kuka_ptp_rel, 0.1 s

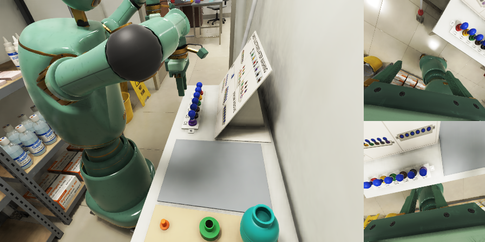R joints 130 40 -102 121 -104 102 -116, 440 -144 164, 1 -1 -100, -29 -96 0, 38. L joints 144 58 -97 130 163 -119 113, 374 227 249, 0 0 -100, 0 -100 0, 110. Torso joints 195. Camera 410 -754 489, 2 79 -61, 99 -10 -11

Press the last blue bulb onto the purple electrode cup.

END
